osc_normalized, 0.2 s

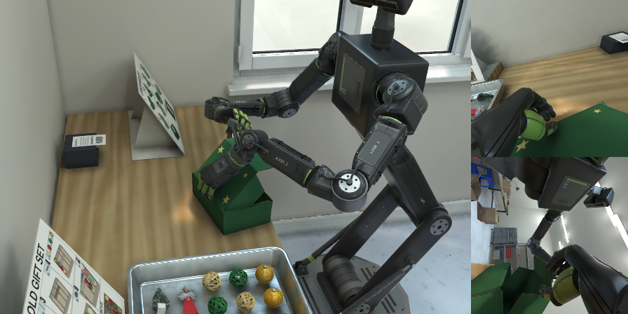R 443 -70 968, 24 93 -28, -72 36 59, 31, tips 15 23 124, 21 70 125, 4 70 126, -13 71 121, -28 73 110. L 567 113 908, 4 -38 -92, -97 -23 6, 6, tips 15 -36 125, 21 -57 126, 4 -58 126, -12 -58 122, -28 -60 109. Base. Camera 802 1416 1791, -20 -84 -51, -98 22 2

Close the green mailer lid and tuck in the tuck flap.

[-0.048, -0.045, 0.029, 0.033, 0.080, -0.119, 0.35, 0.000, 0.000, 0.000, 0.000, 0.000, 0.000, 0.000, 0.000, 0.000, 0.000, 0.000, 0.000, 0.000, 0.000, 0.000, 0.002, 0.000, -0.003, -0.037, 0.001, -0.001, 0.86, 0.000, 0.000, 0.000, 0.000, 0.000, 0.000, 0.000, 0.000, 0.000, 0.000, 0.000, 0.000, 0.000, 0.000, 0.000, 0.000, 0.000, 0.000]
